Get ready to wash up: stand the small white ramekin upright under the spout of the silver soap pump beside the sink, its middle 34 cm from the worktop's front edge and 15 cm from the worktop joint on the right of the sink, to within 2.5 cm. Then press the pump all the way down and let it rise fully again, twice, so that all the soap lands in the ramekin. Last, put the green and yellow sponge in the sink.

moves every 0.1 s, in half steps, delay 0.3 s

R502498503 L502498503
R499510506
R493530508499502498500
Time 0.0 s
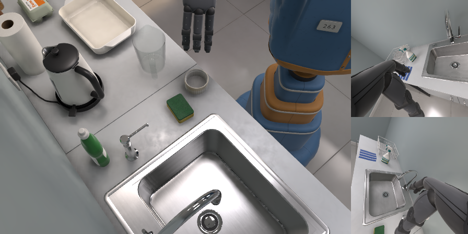C563 R512639379500600500489500401096t517487622i529606624m506607625r482607621e485645451 L611663349500600500511500599096t517513622i529394623m506393625r482393621e692622367

R486554514498506494500
R479576519497508492500
R477588523497508492500
R478592527498506494500
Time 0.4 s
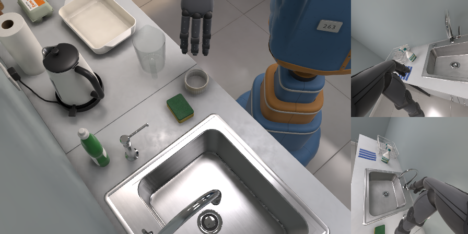C563 R510647380502600499487500401096t517487622i529606623m506607625r482607621e484651455 L611663349500600500511500599096t517513622i529394623m506393625r482393621e692622367

R481592528498506494500
R483590531497508492500
R486590534497508492500
R488590537497508492500e538576564
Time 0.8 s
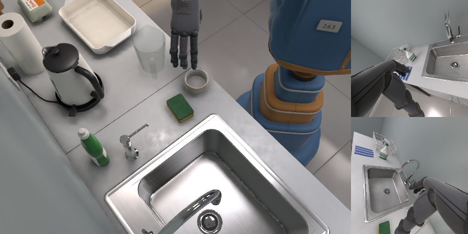C563 R505665384507600497482498402096t517487622i529606623m506607625r482607621e485665464 L611663349500600500511500599096t517513622i529394623m506393625r482393621e692622367

R491590540497510490500e546576565
R494588541496512488500e556572568
R495586545495516487500e569572568
R497586548492518483500e580570567
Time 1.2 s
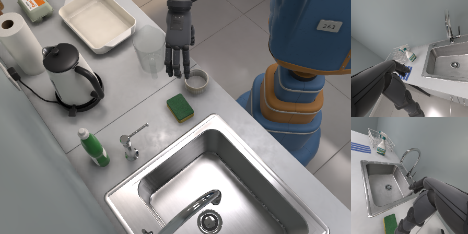C563 R501689393514599493474497403096t517487622i529606623m506607625r482607621e495687482 L611663349500600500511500599096t517513622i529394623m506393625r482393621e692622367

R501586550492520481500e586548575
R504586553494520479500e584510587
R505572549495516484500e563456593
R505554539496514488500e530404583
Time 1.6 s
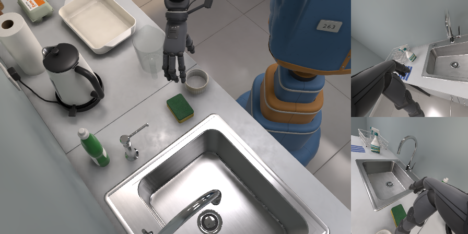C563 R501709403525596485461496408096t517487622i529606623m506607625r482607621e512701499 L611663349500600500511500599096t517513622i529394623m506393625r482393621e692622367

R503542533495512491500e509382564
R505540532495510491500e503390543
R508546537496512488500e501398530
R512556544495514487500e502412516
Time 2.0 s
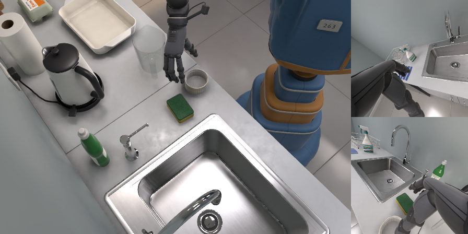C563 R502723411533592479451498413096t517487622i529606623m506607625r482607621e522684517 L611663349500600500511500599096t517513622i529394623m506393625r482393621e692622367

R508548542494514489500e503440508
R505532532497510492500e502464506
R505518519499506496500e501486502
Re500498500
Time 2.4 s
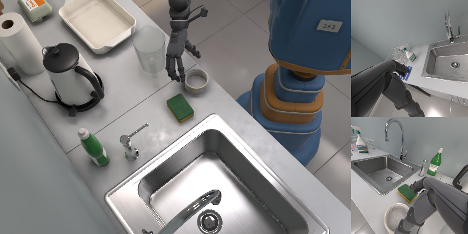C563 R503734420539588472442499418096t517487622i529606623m506607625r482607621e523665521 L611663349500600500511500599096t517513622i529394623m506393625r482393621e692622367

hold
hold
hold
hold
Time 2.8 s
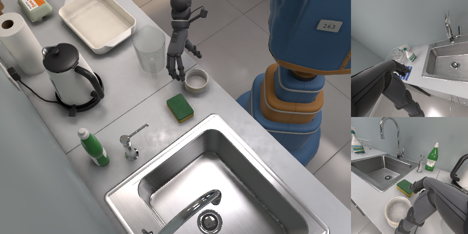C563 R504737422540587470440500420096t517487622i529606623m506607625r482607621e523663522 L611663349500600500511500599096t517513622i529394623m506393625r482393621e692622367

R504496502
R504494502
R504494502e498496497
Re498494501
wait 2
R509514495e479490486
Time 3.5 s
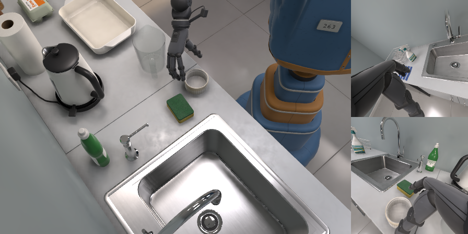C563 R504737422540587471440500420096t517487622i529606623m506607625r482607621e523663522 L611663349500600500511500599096t517513622i529394623m506393625r482393621e692622367

R517532489e458478472
R523542487e461496472
R527546486e480532485
R524538489e496546495
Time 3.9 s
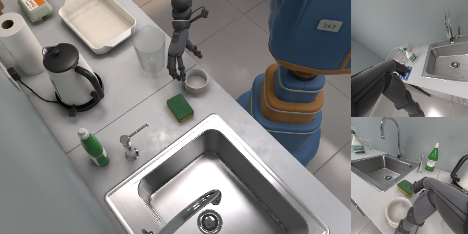C563 R505739421540587471440500420096t517487622i529606623m506607625r482607621e518660519 L611663349500600500511500599096t517513622i529394623m506393625r482393621e692622367

R518528491
R514522492
R511518494e499524496
R507510499e494508492
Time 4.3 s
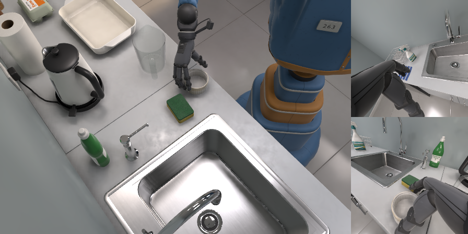C563 R510748418540587470440500420096t517487622i529606623m506607625r482607621e516666517 L611663349500600500511500599096t517513622i529394623m506393625r482393621e692622367

Re498502497
hold
Rt500502501m500497500r500497500
Rt500508502m500492500r501492500
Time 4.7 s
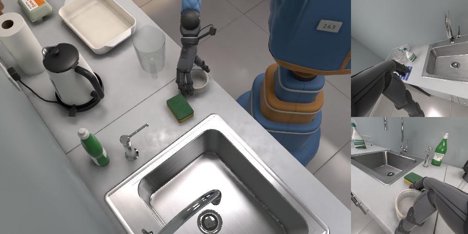C563 R512752416540587470440500420096t517487622i529607623m506607625r482607621e516672516 L611663349500600500511500599096t517513622i529394623m506393625r482393621e692622367

Rt500511502m500488500r501488500
Rt500508501m500489500r501490500
Rt500503500m500499500r500495500
Rt500505501i500495502m500499500r500502500
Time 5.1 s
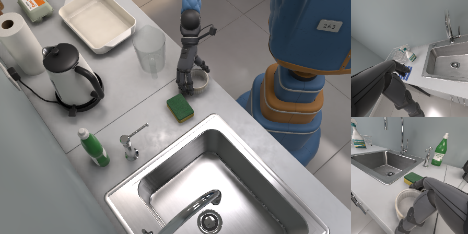C563 R512752416540587470440500420096t517492623i529607623m506602625r483601621e516672516 L611663349500600500511500599096t517513622i529394623m506393625r482393621e692622367

Rt500512503i499491503m500498501
Rt500517502i499489503m500495500
Rt500517502
Rm500494500
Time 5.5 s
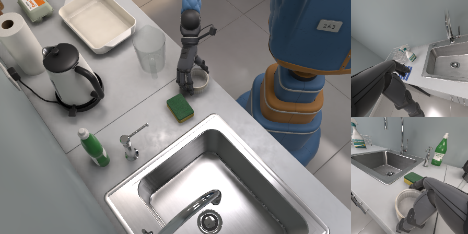C563 R512752416540587470440500420090t517496624i529606624m506599625r483597621e516672516 L611663349500600500511500599096t517513622i529394623m506393625r482393621e692622367

Rm500493500
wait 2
R500484497
R498468494e485470491
R498456494e484458492
R498452494e490460497
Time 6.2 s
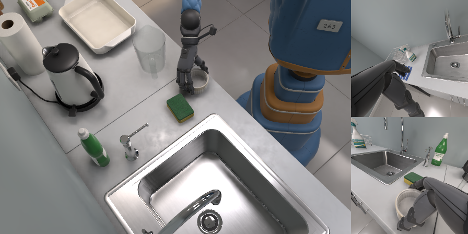C563 R512752417540587471440500420085t517500624i529603624m506599624r483597621e516671516 L611663349500600500511500599096t517513622i529394623m506393625r482393621e692622367

R498458494e496474498
R500470497 L504496502
R500484500
hold
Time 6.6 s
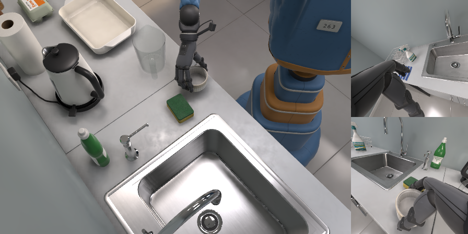C563 R511743415540587471440500420085t516500624i529603624m506599624r483597621e514663515 L611663349500600500511500599096t517513622i529394623m506393625r482393621e692622367

Rt502513501i500493502
hold
R500496500
R489498483498508501500
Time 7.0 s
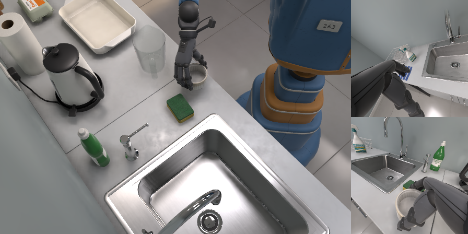C563 R510741414540587471440500420085t516500624i529603624m506599624r483597621e514662515 L611663349500600500511500599096t517513622i529394623m506393625r482393621e692622367

R476498463500516500500e502570496
R461496441500526500500e488578479
R450496427500534500500e470572455
R447496422498536501500e463568440
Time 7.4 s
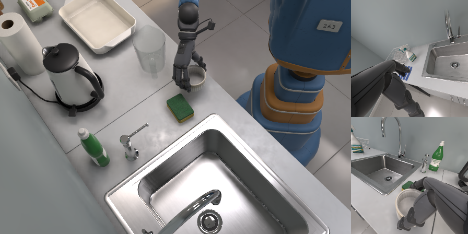C563 R507741410538587468436500423084t517501624i529604624m506599624r483597621e514670515 L611663349500600500511500599096t517513622i529394623m506393625r482393621e692622367

R447496422500536503500e467572435
R448494421500536503500e468570426
R451494424498534501500m500492501e468556421
R464496444500526500500e474534434
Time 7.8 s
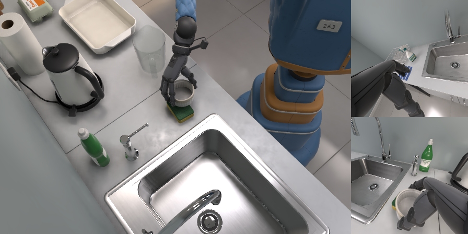C563 R497741395530587460420500440084t517501624i529604624m506599624r483597621e509682507 L611663349500600500511500599096t517513622i529394623m506393625r482393621e692622367

R477496464500516500500
R480494475500514503500e469482461
R480494475500514503500e441420447
R483496472500512500500e441410437
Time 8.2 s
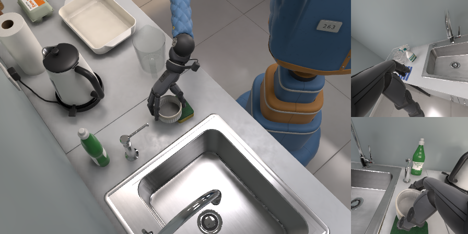C563 R486741379520587454408501461084t517501624i529604624m506599625r483597621e501694490 L611663349500600500511500599096t517513622i529394623m506393625r482393621e692622367

R479498460500516500500e448418421
R468498449500524500500e453418395
R467500445500524500500e464422386
R471512454500516500500
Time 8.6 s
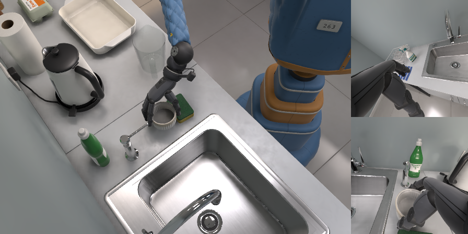C563 R481741373515587452405500470084t517501624i529604624m506599625r483597621e492682481 L611663349500600500511500599096t517513622i529394623m506393625r482393621e693622367

R477526464500510500500
R483534475
R490534485e504494446
R495524494e502504468
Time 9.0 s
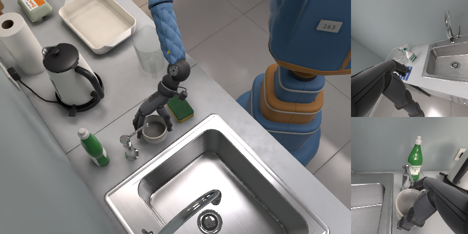C563 R473744361508587451401500484084t517501624i529604624m506599625r483597621e484666459 L611663349500600500511500599096t517513622i529394623m506393625r482393621e693622367

R500514500e502504480
hold
R502498503
Rt500512501i501493502
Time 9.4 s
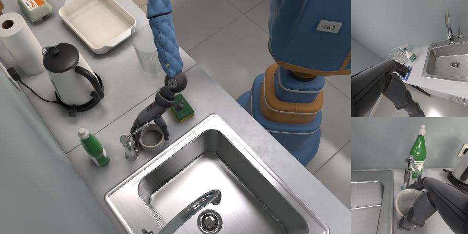C563 R471752358508587451401500485084t517501624i529604624m506599625r483597621e484663446 L611663349500600500511500599096t517513622i529394623m506393625r482393621e693622368

hold
Rt500508501i500496501m500495500
Rt500502500i500499500m500499500
Rt500499500i500501500m500501500r500501500
R501498502t500499500i500501500m500501500r500502500
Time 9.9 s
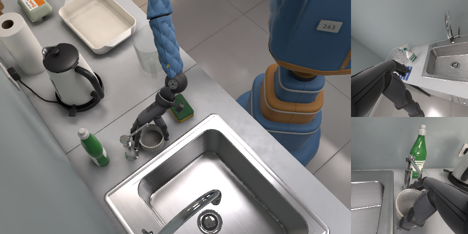C563 R471752358507587451401500485086t517500624i529604624m506600625r483597621e484663446 L611663349500600500511500599096t517513622i529394623m506393625r482393621e693622367

Rt500498500i500502499m500502500r500503500
Rt500498501i500501500m500503501r500503500
Rt501494499m500505500r499506500
Rt501493499m500503500
Rt501493498m500501499
Rt500495499i500499501
Rt500499500
Ri500498501
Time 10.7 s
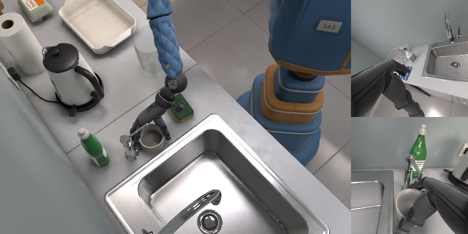C563 R471752358508587451401500485096t517491623i529607623m506605625r482605621e484663446 L611663349500600500511500599096t517513622i529394623m506393625r482393621e692622367

Rt499500500
Rt500503501i500498501m500499500r500495500
Rt500507502i500495501m500497500
Rt500508502
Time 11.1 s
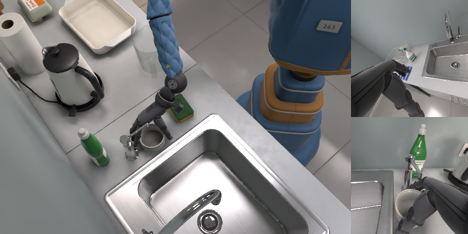C563 R471752358508587451401500485096t517488622i529606623m506604625r482604621e484663446 L611663349500600500511500599096t517513622i529394623m506393625r482393621e692622367

Ri500495502m500496500r500497500
R501492504t500503501i500498501m500498500
R496476514t500498499i500501500m500501500r500501500
R492456522t500496499i500501500m500503500r500503500
R491442527506500501500t500495499i500503499m500505500r500505500
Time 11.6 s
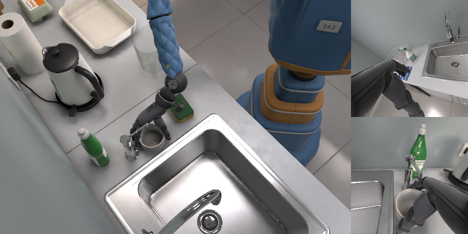C563 R471752358508587451401500485093t517493624i529604624m506601625r483599621e484663446 L611663349500600500511500599096t517513622i529394623m506393625r482393621e693622367

R494430528512500503500t500495499i500504499m500505500r499506500e500502551
R499420524524500504500t500497499i500502499e501492530
R501416517532500505500r500503500
R505420506533500507500
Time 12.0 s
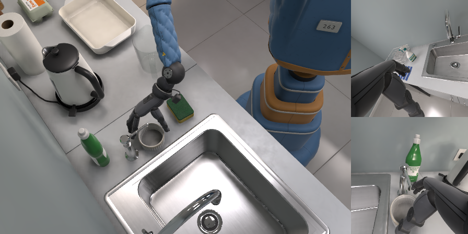C563 R469740363507589455401500485096t517489622i529605624m506605625r482604621e484665459 L611663349500600500511500599096t517513622i529394623m506393625r482393621e693622368

R503430495533500507500
R502442480535498506500e498482436
R500452464534500504500i500499500e500482416 Le497506500
R499462450532500505500
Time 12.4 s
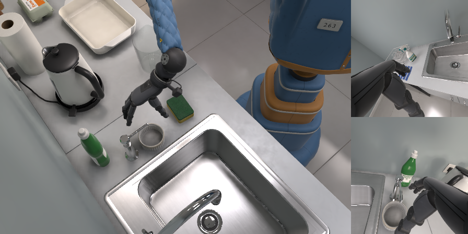C563 R469724366503598478401499485096t517487622i529607623m506607625r482607621e484662457 L611663349500600500511500599096t517513622i529394623m506393625r482393621e693621367

R501474446531500507500
R500478454524500504500
R501486469515500503500
R502492486
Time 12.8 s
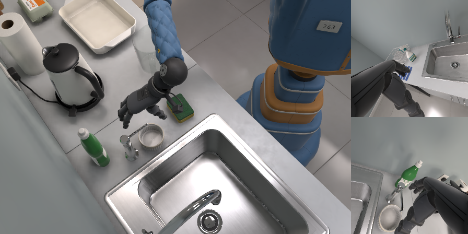C563 R468717358500600500401500485096t517487622i529606623m506607625r482607621e484659443 L611663349500600500511500599096t517513622i529394623m506393625r482393621e692622367

R502496499501500502500
R502496503
hold
hold
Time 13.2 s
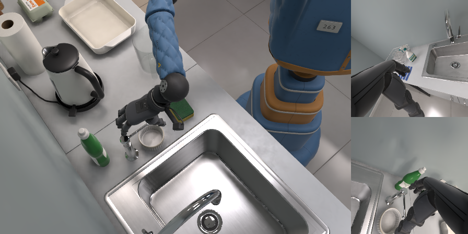C563 R468715352499599511401500485096t517487622i529606623m506607625r482607621e487656430 L611663349500600500511500599096t517513622i529394623m506393625r482393621e693622367

hold
hold
hold
hold
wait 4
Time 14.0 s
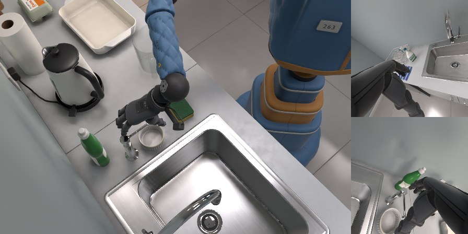C563 R468715352498599511401500485096t517487622i529606623m506607625r482607621e487656430 L611663349500600500511500599096t517513622i529394623m506393625r482393621e693622367

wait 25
R498514501
R496530501
R497532500
R500530500
R501528502
R502528503
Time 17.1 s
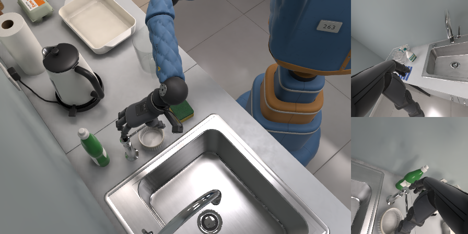C563 R467721352498599511401500485096t517487622i529606623m506607625r482607621e488657429 L611663349500600500511500599096t517513622i529394623m506393625r482393621e692622367

R501530504i500500501
R501530504i500499501
R501524504
Ri500496501
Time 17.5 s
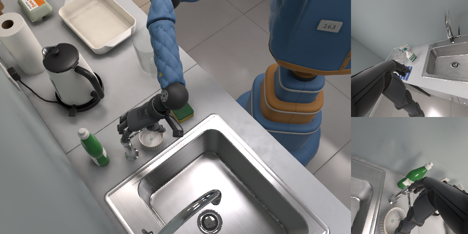C563 R467726351497600509401498485096t517487622i529607622m506607625r482607621e488659428 L611663349500600500511500599096t517513622i529394623m506393625r482393621e692622367

hold
Ri499495502
Ri499494502
R499512506i499493502
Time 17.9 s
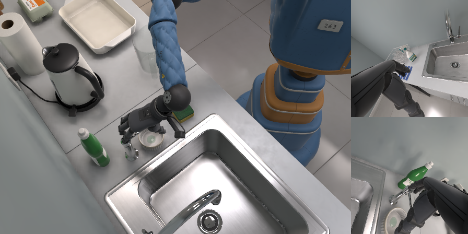C563 R467726351495600508401496486096t517487622i529609622m506607625r482607621e488659427 L612663349500600500511500599096t517513622i529394623m506393625r482393621e692622367

R498502507
R499488506i499492502
R502476506i499492503
R503472508i499490503
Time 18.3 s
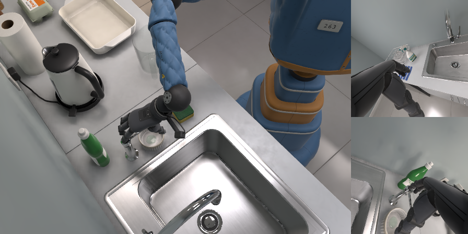C563 R467726351495599509401496485096t517487622i529608622m506607625r482607621e488659427 L611663349500600500511500599096t517513622i529394623m506393625r482393621e692622367

R505470506i499489503e500486500
R504474505i499491502
Ri500502500
R501494502i501509498
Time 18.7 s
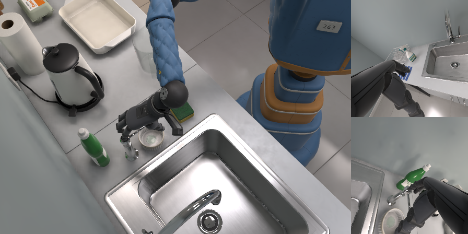C563 R466721352498599510401499485096t517487622i528598625m506607625r482607621e487657429 L611663349500600500511500599096t517513622i529394623m506393625r482393621e692622367

Ri501510498
hold
hold
R500506503
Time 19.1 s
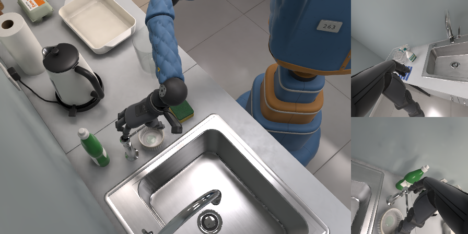C563 R466719352498599510401500485096t517487622i529604624m506607625r482607621e487657429 L611663349500600500511500599096t517513622i529394623m506393625r482393621e692622367

R497520502
R498526501i500502499
R501528502
R502530503i500503499
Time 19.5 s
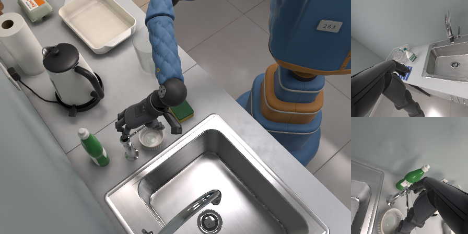C563 R466722352498599510401500485096t517487622i529604624m506607625r482607621e488657428 L611663349500600500511500599096t517513622i529394623m506393625r482393621e693622367

R501532504
R500526503i500503499
Ri500502499
hold
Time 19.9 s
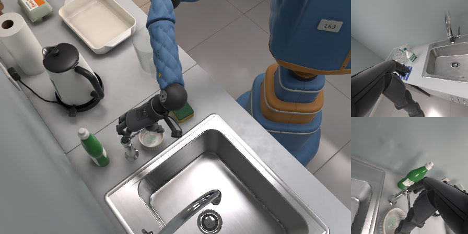C563 R466726351496600509401498486096t517487622i529606624m506607625r482607621e488659427 L611663349500600500511500599096t517513622i529394623m506393625r482393621e692622367

hold
hold
R499520506
R499510506
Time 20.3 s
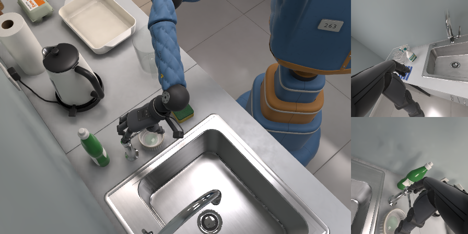C563 R466726351495599508401496486096t517487622i529605624m506607625r482607621e488659427 L612663349500600500511500599096t517513622i529394623m506393625r482393621e692622367

R499486506
R503462508504498492500
R513444513502496493500
R529444533501492494500i500504498
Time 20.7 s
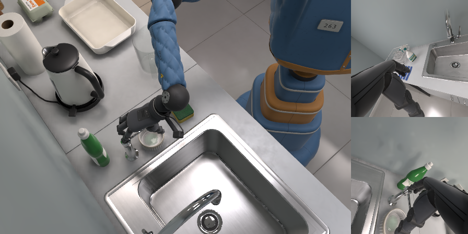C563 R466725351495599509401497486096t517487622i529605624m506607625r482607621e488659428 L611663349500600500511500599096t517513622i529394623m506393625r482393621e692622367

R549464563498484497500i500503499
R561490584495478497500i500502499
R565508589495476497500
R562526586495476497500
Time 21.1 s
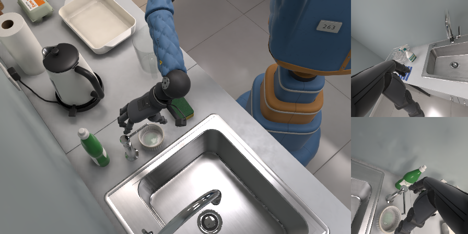C563 R472715358498600509402499479096t517487622i529605624m506607625r482607621e485658438 L611663349500600500511500599096t517513622i529394623m506393625r482393621e692622367

R560544580495476497500
R555552574495478497500e511524578
R549554566495480497500
R540548555498482497500
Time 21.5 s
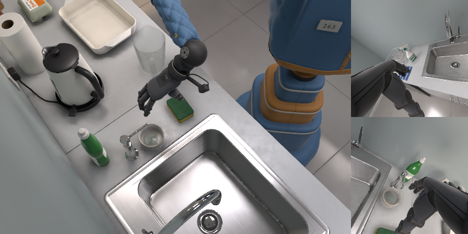C563 R485721377498600503408500461096t517487622i529606623m506607625r482607621e484662460 L611663349500600500511500599096t517513622i529394623m506393625r482393621e693622367

R529534541499488498500
R519518524499492498500
R509506511499496498500
R504500505
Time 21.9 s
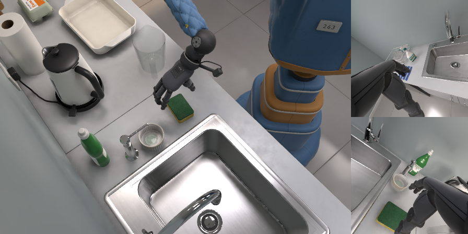C563 R494732388499600500414500449096t517487622i529606623m506607625r482607621e486665472 L611663349500600500511500599096t517513622i529394623m506393625r482393621e692622367

hold
hold
hold
hold
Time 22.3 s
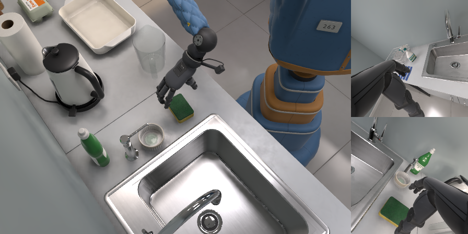C563 R495733390500600500415500448096t517487622i529606623m506607625r482607621e487665474 L611663349500600500511500599096t517513622i529394623m506393625r482393621e692622367

hold
hold
hold
hold
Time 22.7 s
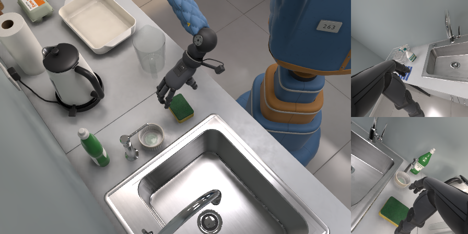C563 R495733390500600500415500448096t517487622i529606623m506607625r482607621e487665474 L611663349500600500511500599096t517513622i529394623m506393625r482393621e692622367

hold
hold
hold
hold
